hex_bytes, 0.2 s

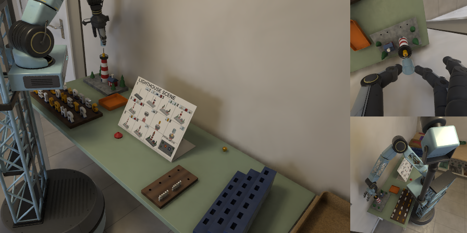R -424 631 1863, 10 98 19, -42 -13 90, 28, tips 0 -27 176, 30 94 176, 0 25 178, -30 95 176. Base. Camera 951, 4 54 84, 100 -8 0

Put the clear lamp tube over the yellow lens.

8217CF87A800800800E96800800800800800800800800800800800800800800800
